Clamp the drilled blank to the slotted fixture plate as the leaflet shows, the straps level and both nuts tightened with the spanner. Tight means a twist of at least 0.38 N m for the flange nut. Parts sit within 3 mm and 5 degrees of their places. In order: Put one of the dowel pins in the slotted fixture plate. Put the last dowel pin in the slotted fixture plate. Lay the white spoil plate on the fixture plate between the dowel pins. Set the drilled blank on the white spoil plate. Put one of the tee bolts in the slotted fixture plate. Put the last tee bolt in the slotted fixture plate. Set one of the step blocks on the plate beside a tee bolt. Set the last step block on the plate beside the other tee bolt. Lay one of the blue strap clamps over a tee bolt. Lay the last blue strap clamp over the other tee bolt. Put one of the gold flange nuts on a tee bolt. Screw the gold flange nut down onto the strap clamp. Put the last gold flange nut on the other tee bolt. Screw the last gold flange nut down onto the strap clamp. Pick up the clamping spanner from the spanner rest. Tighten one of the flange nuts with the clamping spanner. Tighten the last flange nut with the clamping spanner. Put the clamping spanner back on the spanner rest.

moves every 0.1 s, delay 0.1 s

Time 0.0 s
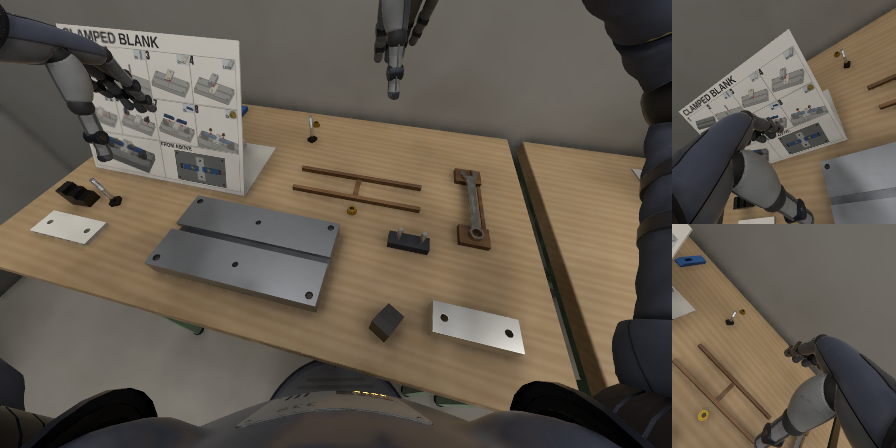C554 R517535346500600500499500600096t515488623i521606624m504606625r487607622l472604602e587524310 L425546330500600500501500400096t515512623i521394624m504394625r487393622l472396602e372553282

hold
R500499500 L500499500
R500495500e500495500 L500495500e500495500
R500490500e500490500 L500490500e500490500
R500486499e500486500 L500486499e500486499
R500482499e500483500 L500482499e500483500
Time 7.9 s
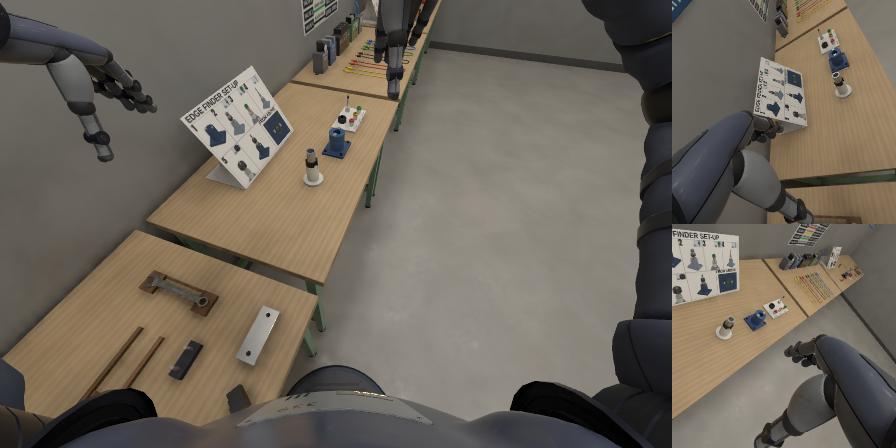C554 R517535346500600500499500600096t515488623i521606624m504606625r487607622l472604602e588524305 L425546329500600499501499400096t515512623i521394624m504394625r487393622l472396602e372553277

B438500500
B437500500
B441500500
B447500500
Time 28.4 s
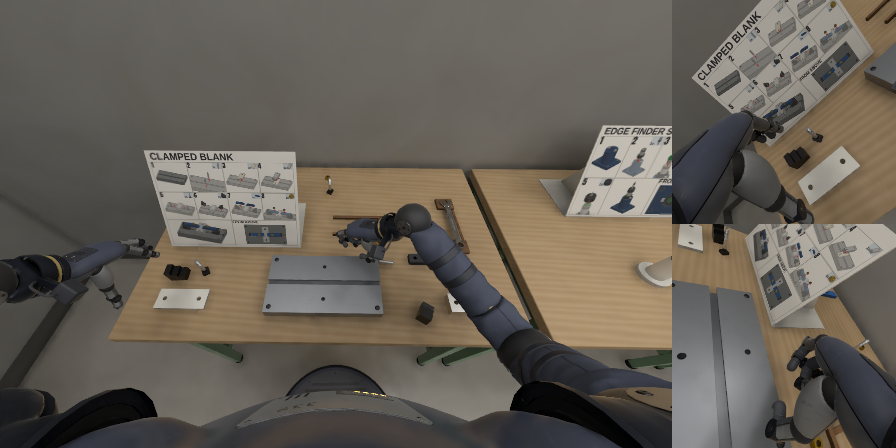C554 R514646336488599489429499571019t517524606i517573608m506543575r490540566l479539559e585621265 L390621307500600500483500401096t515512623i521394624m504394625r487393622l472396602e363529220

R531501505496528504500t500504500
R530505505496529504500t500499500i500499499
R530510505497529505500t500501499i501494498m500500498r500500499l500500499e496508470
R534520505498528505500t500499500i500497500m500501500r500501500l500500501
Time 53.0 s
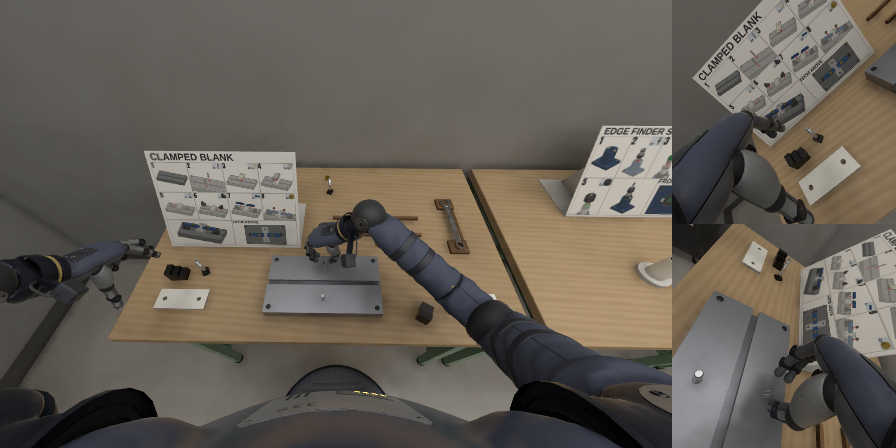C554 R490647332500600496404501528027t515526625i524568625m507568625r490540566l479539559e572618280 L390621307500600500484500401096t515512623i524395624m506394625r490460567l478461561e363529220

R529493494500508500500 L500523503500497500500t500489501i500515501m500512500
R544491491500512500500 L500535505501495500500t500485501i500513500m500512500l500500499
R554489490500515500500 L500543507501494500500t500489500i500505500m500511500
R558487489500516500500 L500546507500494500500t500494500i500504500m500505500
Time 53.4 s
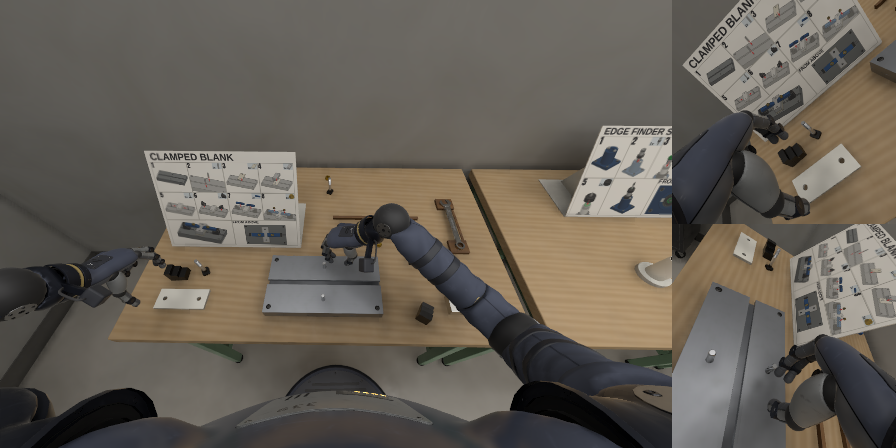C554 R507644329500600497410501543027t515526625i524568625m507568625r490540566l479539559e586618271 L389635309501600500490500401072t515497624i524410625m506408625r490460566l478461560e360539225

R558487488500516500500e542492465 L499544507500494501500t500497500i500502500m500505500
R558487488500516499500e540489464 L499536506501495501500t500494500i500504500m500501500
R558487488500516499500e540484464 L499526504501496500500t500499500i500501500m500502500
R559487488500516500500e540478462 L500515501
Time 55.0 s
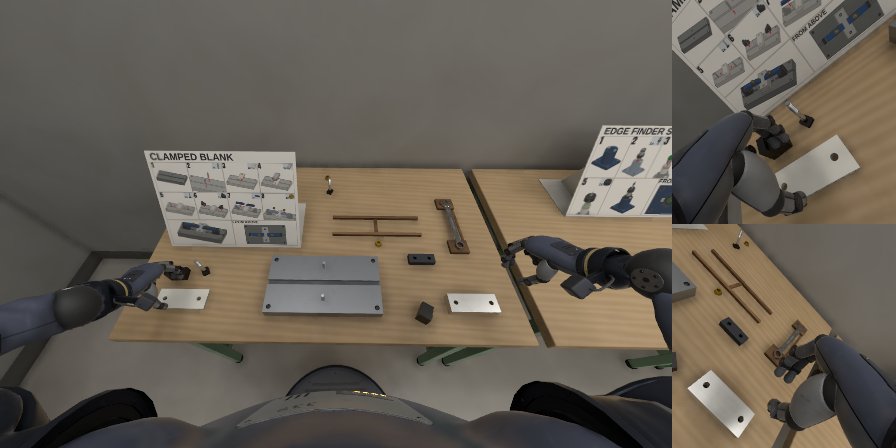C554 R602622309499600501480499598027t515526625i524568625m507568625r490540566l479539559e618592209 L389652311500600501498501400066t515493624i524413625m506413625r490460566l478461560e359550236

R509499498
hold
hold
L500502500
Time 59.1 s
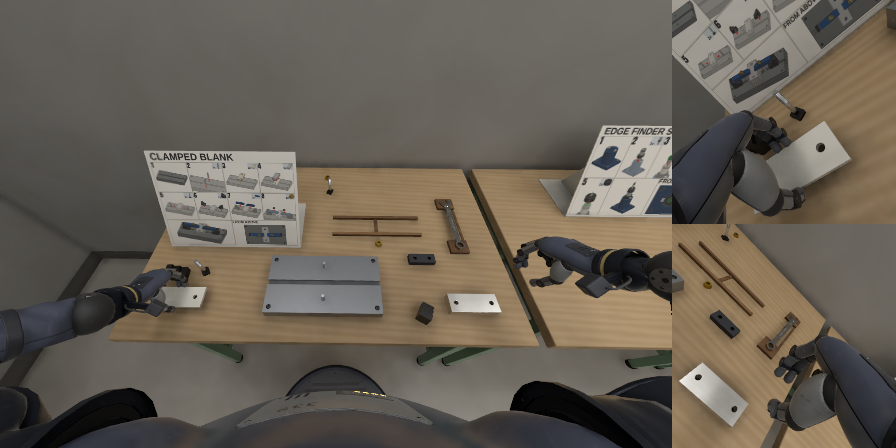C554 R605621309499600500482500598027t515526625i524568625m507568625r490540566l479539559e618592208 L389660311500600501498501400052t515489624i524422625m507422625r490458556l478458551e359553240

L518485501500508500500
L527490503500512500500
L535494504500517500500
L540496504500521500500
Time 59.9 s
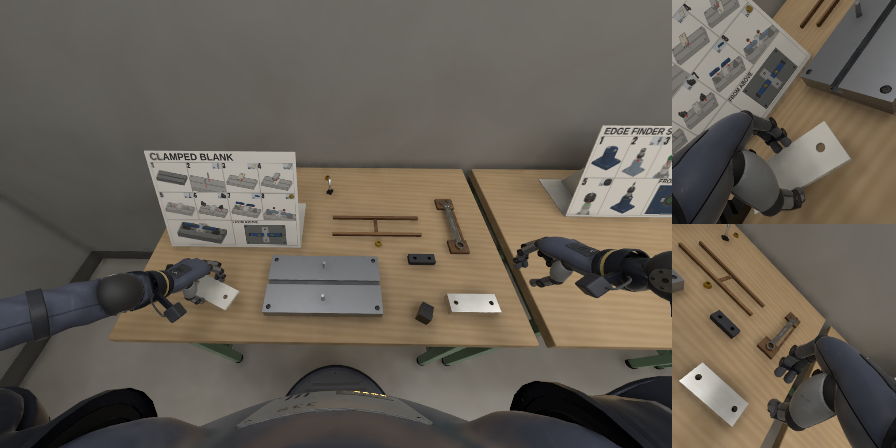C554 R605621309499600500482500598027t515526625i524568625m507568625r490540566l479539559e618592209 L420653314500600500450500413052t515489624i524422625m507422625r490458556l478458551e360557249

L547496505501521500500
L547498503499521500500
L547497504500521500500
L547496505500521500500
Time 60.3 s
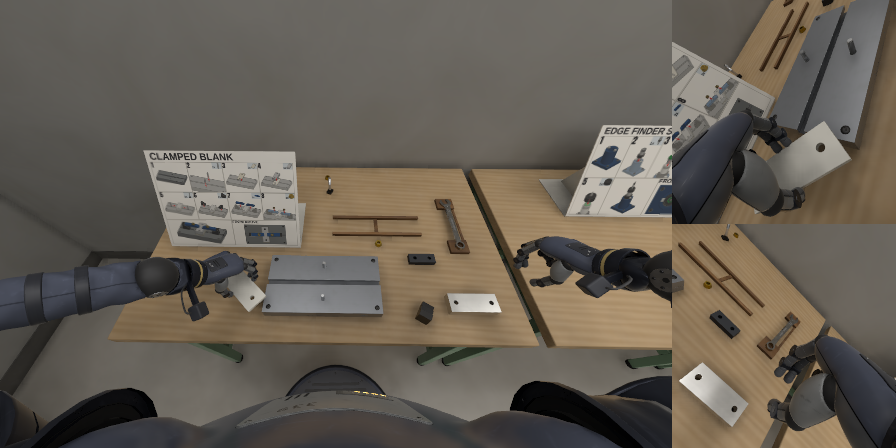C554 R605621309499600500482500598027t515526625i524568625m507568625r490540566l479539559e618591208 L440651316500600501426501433052t515489624i524422625m507422625r490458556l478458551e364561263

L548496505500520500500
L548497505500520500500e524499548
L548497504500521499500
L547496505500521499500
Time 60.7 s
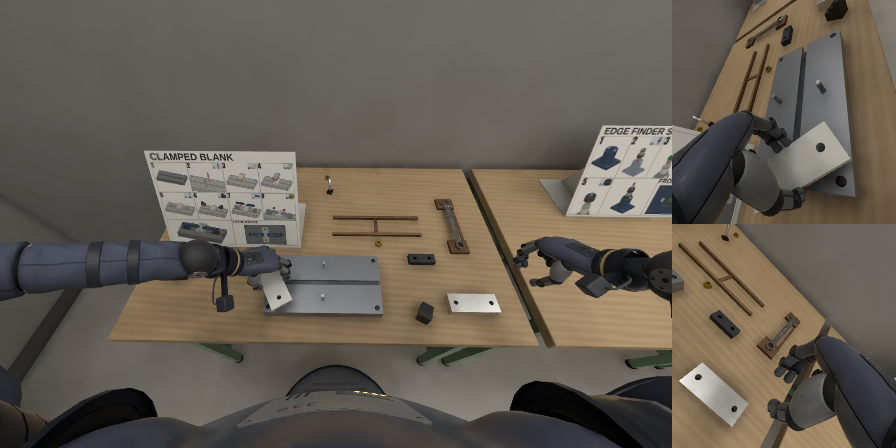C554 R605621309500600500482500598027t515526625i524568625m507568625r490540566l479539559e618592208 L458650317500600501411500455052t515489624i524422625m507422625r490458556l478458551e371563278

L547496504500520500500
L546496504500520500500
L543497504500519500500
L537497504500516500500
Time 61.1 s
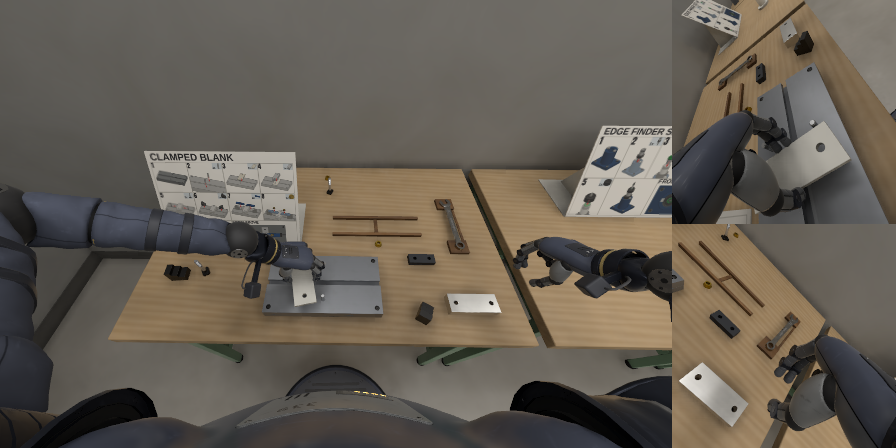C554 R605622309499600500482500598027t515526625i524568625m507568625r490540566l479539559e618592208 L481649319500600500401501488052t515489624i524422625m507422625r490458556l478458551e392557303

L528497502500512500500
L520498501500509499500
L510499500
hold
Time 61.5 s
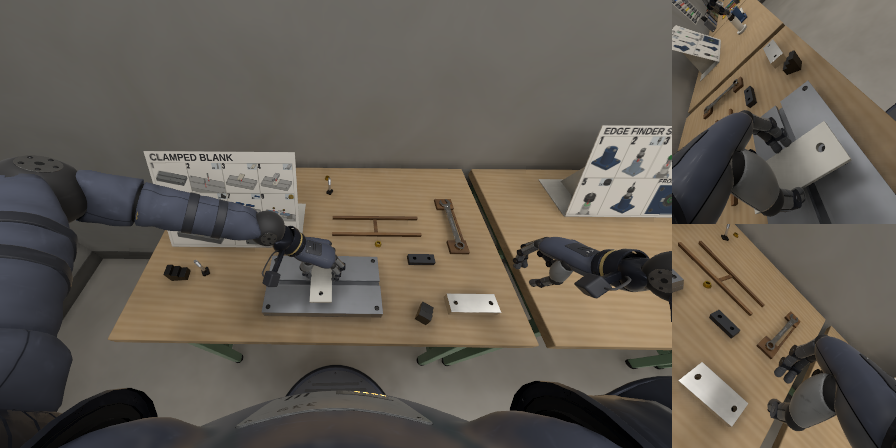C554 R604622309499600500482500598027t515526625i524568625m507568625r490540566l479539559e618592208 L490648320501600500400501502052t515489624i524422625m507422625r490458556l478458551e400557308

hold
hold
hold
L501502500500501502500
L502504500499502503500
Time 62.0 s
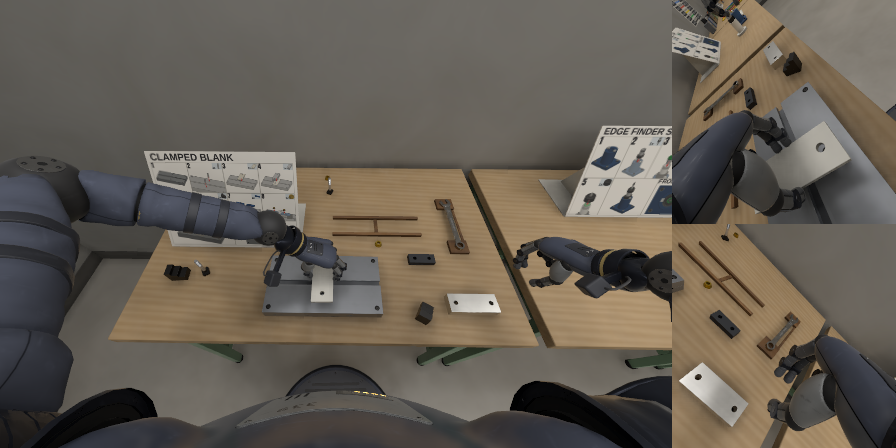C554 R605622309499600500482500598027t515526625i524568625m507568625r490540566l479539559e618592208 L490648320501600500400501501052t515489624i524422625m507422625r490458556l478458551e401557309

L502505500
L500505499
L500506499e504501502
L499506500
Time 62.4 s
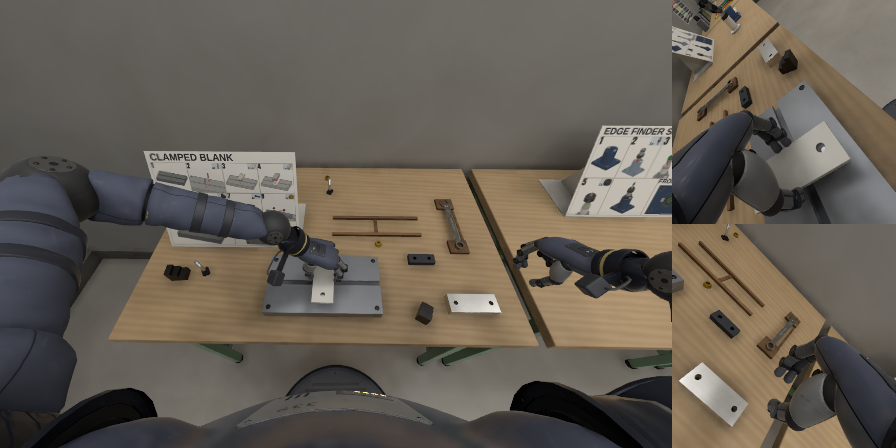C554 R604622309499600500482500598027t515526625i524568625m507568625r490540566l479539559e618592208 L490650320498600499400498503052t515489624i524422625m507422625r490458556l478458551e402558309

L500505500
L500505500
L500505500
L500505500
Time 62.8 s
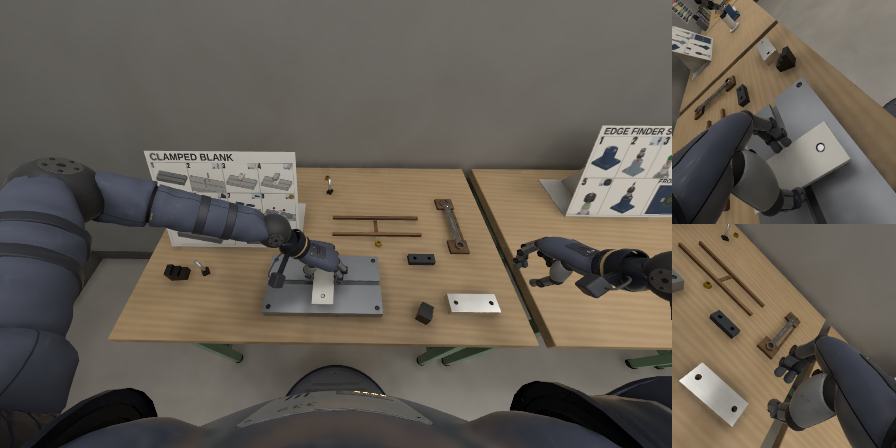C554 R605621309499600500482500598027t515526625i524568625m507568625r490540566l479539559e618592208 L490653320498600499400498503052t515489624i524422625m507422625r490458556l478458551e403560310

L500505500
L500506500
L500506500
L500505500
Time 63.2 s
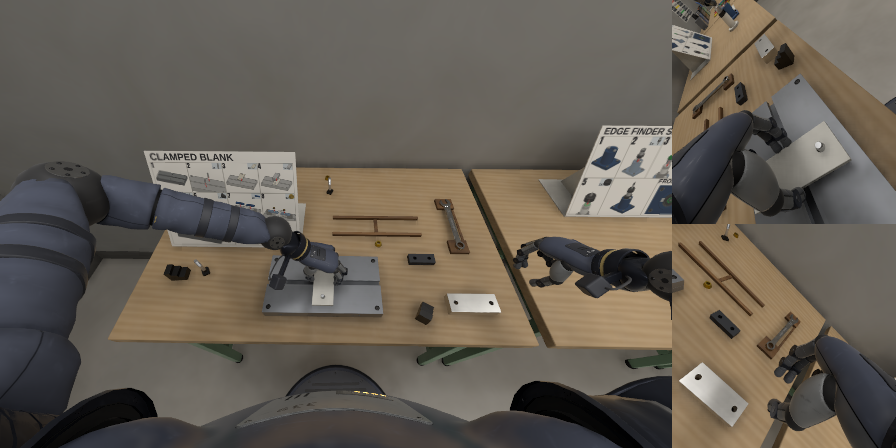C554 R605621309499600500482500598027t515526625i524568625m507568625r490540566l479539559e618592208 L490656320498600499400498503052t515489624i524422625m507422625r490458556l478458551e404562310

hold
hold
hold
L499500500t500495500i500502500m500503500
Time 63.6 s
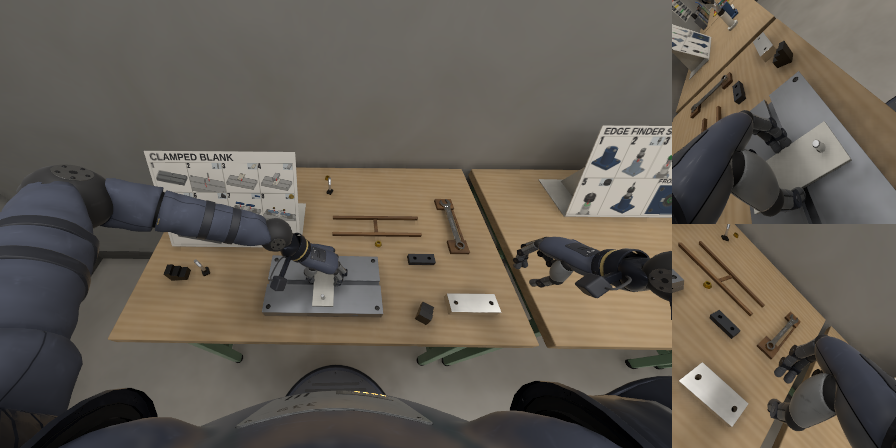C554 R605621309499600500482500598027t515526625i524568625m507568625r490540566l479539559e618592208 L490657320498600499400498503052t515489624i524422625m507422625r490458556l478458551e404562310

Lt501500500i500501500m500501500
Lt500502500i500498500m500498500
Lt500503500i500497500m500497500
Lt500503500i500496500m500496500
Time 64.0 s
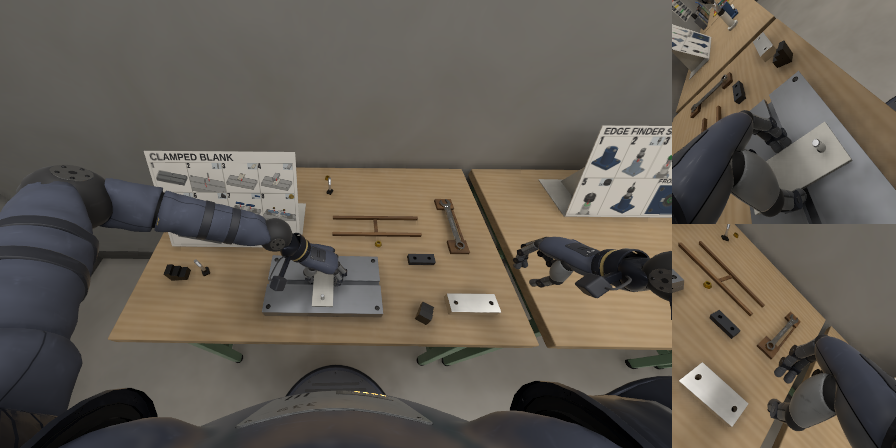C554 R605621309499600500482500598027t515526625i524568625m507568625r490540566l479539559e618592208 L490657320498600499400499503055t515491624i524421625m507421625r490458556l478458551e404562310

Lt500507500i500491500m500491500r500501502l500501501
Li500489500m500489500r500502506l500501503
Lr500501505l500501503
Lr500501503l501502506
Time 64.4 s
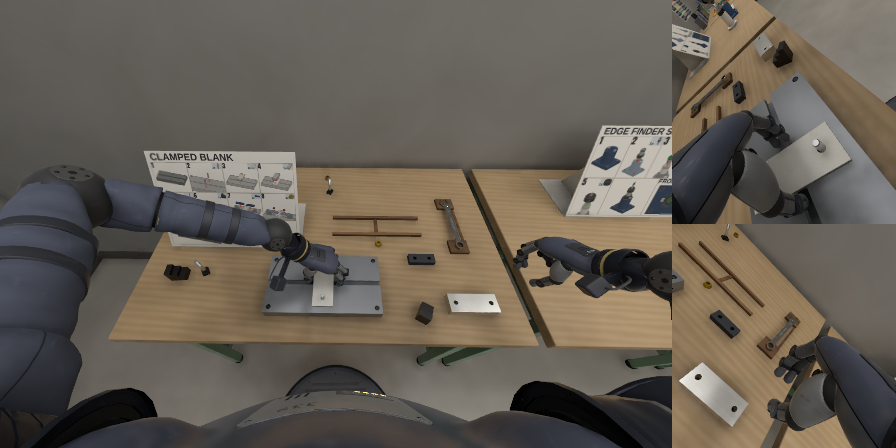C554 R605621309499600500482500598027t515526625i524568625m507568625r490540566l479539559e618592208 L490657320498600499400498503071t515497624i524411625m507411625r490459559l478459553e404562310

Lr500500502
L500495499l500500503
L500485499r500500502l501500502
L500479500r500500502
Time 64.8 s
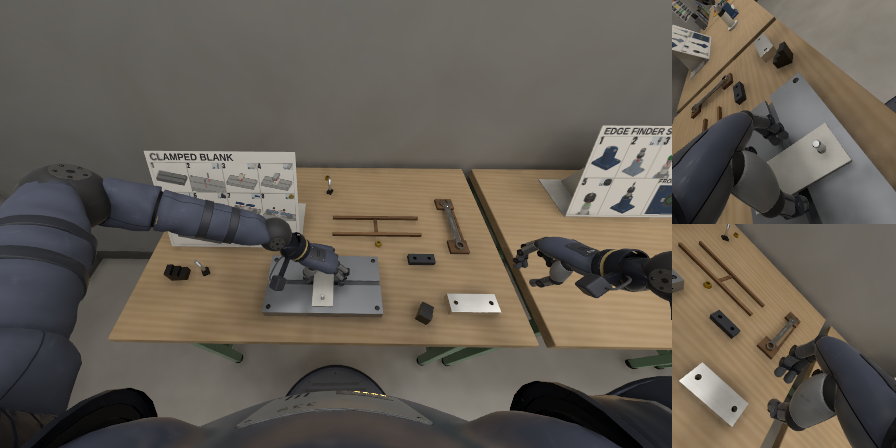C554 R605621309499600500482500598027t515526625i524568625m507568625r490540566l479539559e618592208 L490654320498600499400498503075t515498624i524409625m507409625r490459563l478461558e403560310

L500480500l501500501
L501486500r500500502l500500501e499488501
Lr500500502e502492502
L500499500
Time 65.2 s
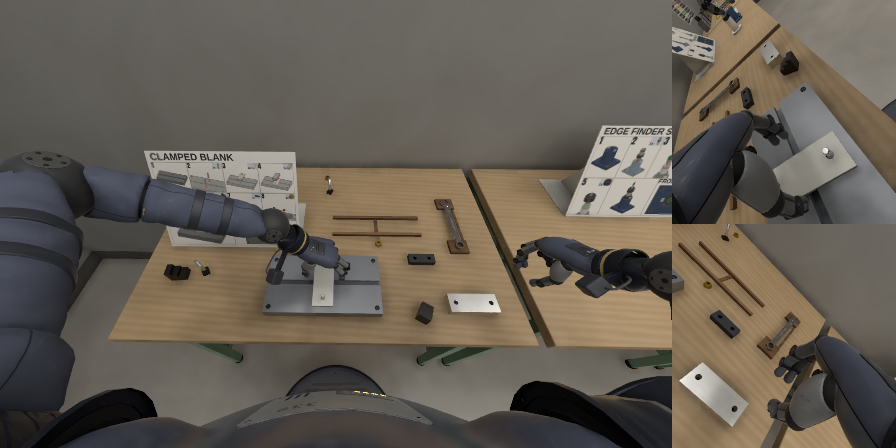C554 R605621309499600500482500598027t515526625i524568625m507568625r490540566l479539559e618592209 L490648320499600500400499503075t515498624i524409625m507409625r490460565l479461559e402556310

hold
hold
hold
R494513499501503500500t500496500i500504500m500504500 L483495497500493500500e481498489
R488527497501506500500t500488500i500512500m500512500 L464490495500485500500e460499474
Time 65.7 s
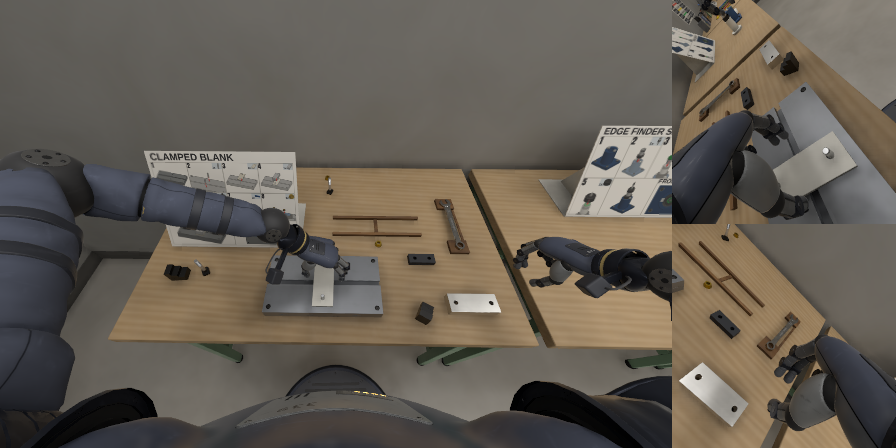C554 R604624309499600500483500599028t515525625i524569625m507569625r490540566l479539559e617592207 L487647319498600499400498499075t515498624i524409625m507409625r490459566l478461560e399555308

R482537495500507500500t500480500i500520500m500520500 L450486493500480500500e447497461
R479541494500508499500t500482500i500517500m500518500 L444485492501478500500
R479542495501508499500 L442485492501477500500
R482539496501508500500 L443485492500476500500
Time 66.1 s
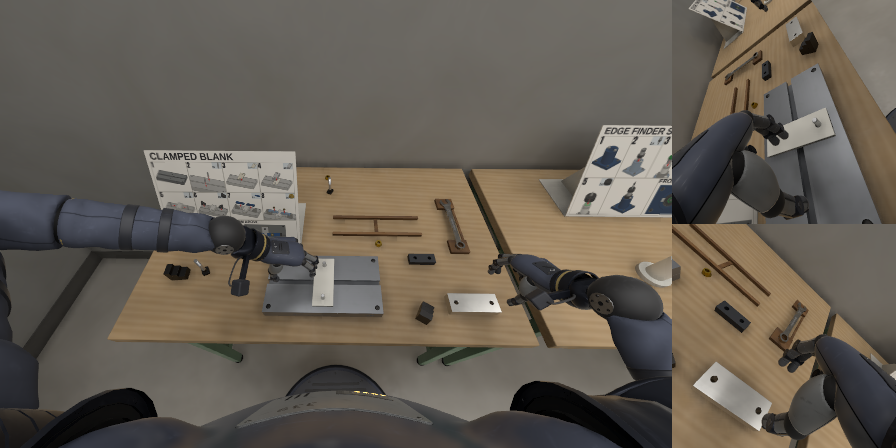C554 R596640307500600501495499600068t515505625i524589626m507589625r490540566l479539559e609600204 L465641317499600500405499468075t515498624i524409625m507409625r490459566l478461560e376554288

R487531497500506500500 L444485492500476500500
R491522497500504500500 L443484493500477500500
R495511498 L442485492500477500500
L443485492500477500500
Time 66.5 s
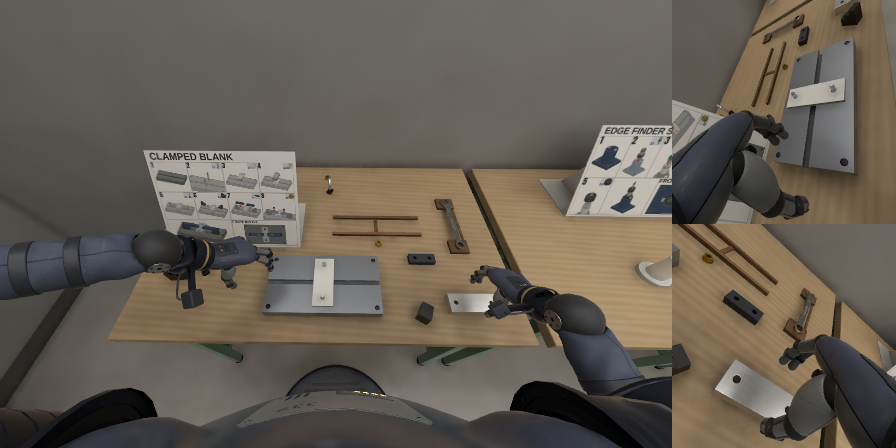C554 R592650306500600501501499600071t515504625i524589626m507590625r490540566l479539559e602606202 L443635314500600500420500440075t515498624i524409625m507409625r490459566l478461560e364553265

L443484492500477500500
L443484493500477500500
L443485493499476501500
L443485493500476501500e507502443
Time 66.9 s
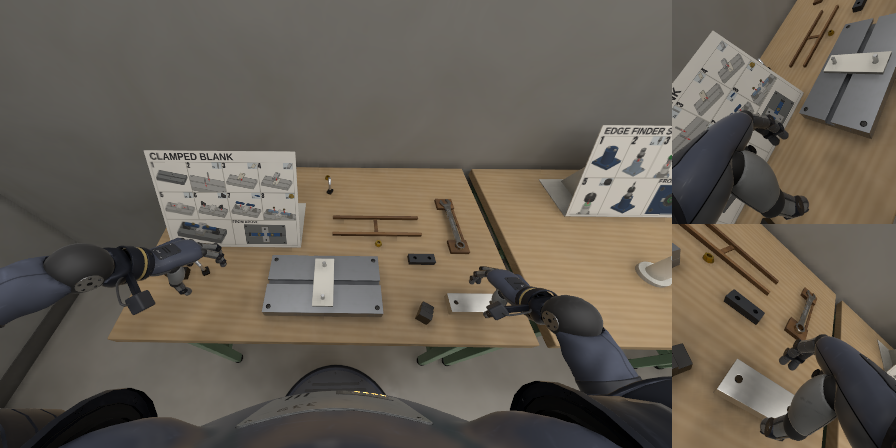C554 R592650306500600501501499600071t515504625i524589626m507590625r490540566l479539559e601606202 L415627310500600500449500414075t515498624i524409625m507409625r490459566l478461560e359551229

L444485493500477500500e510506450
L448486493500479500500
L458489494500483500500
L470492496500488501500
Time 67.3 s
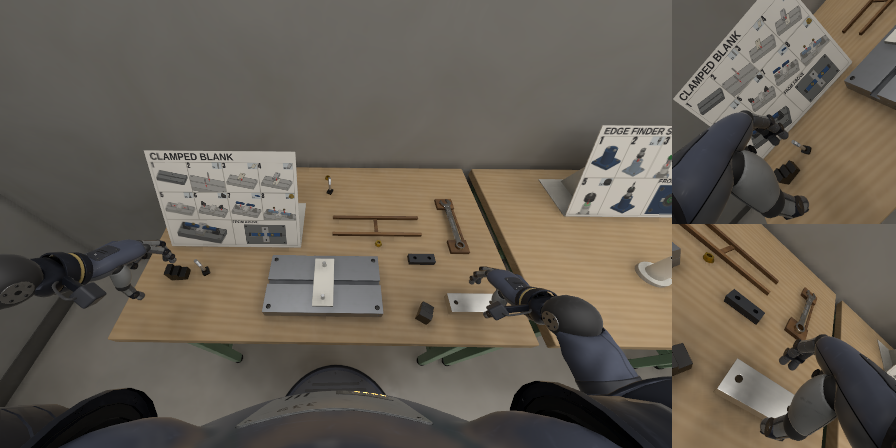C554 R592650306500600501501499600071t515504625i524589626m507590625r490540566l479539559e601606202 L395622308500600500475501403075t515498624i524409625m507409625r490459566l478461560e362553214

L485496498500494501500
hold
hold
hold
R501512500500501500500
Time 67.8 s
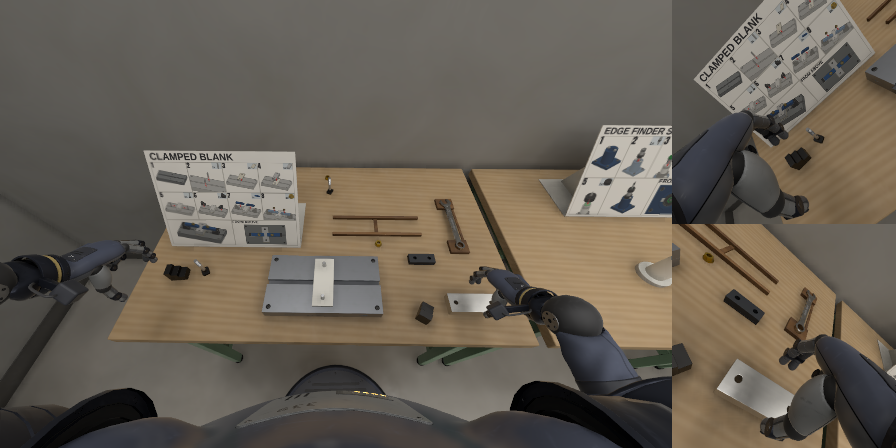C554 R592650306500600501501499600071t515504625i524589626m507590625r490540566l479539559e601606202 L390620307500600501483501401075t515498624i524409625m507409625r490459566l478461560e364552208

R502524500
R501525501
R500520500
R500517500
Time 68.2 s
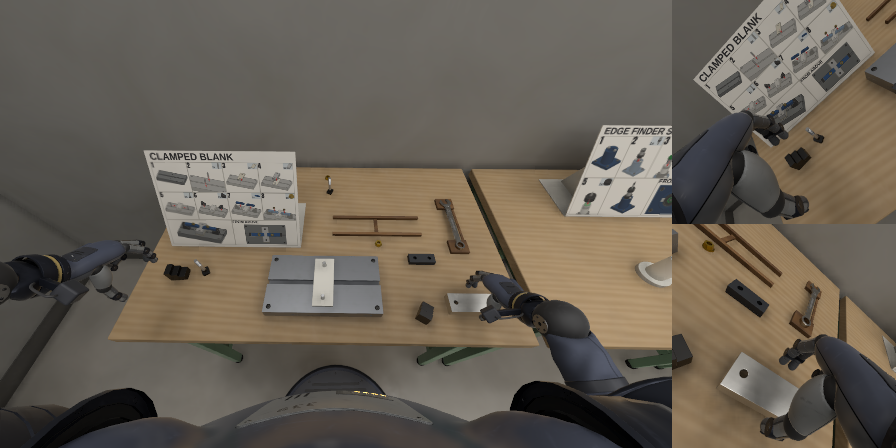C554 R592658306500600501502499600071t515504625i524589626m507590625r490540566l479539559e599608202 L390620307500600501483500401075t515498624i524409625m507409625r490459566l478461560e364552209

R500515500
R500508500
hold
hold
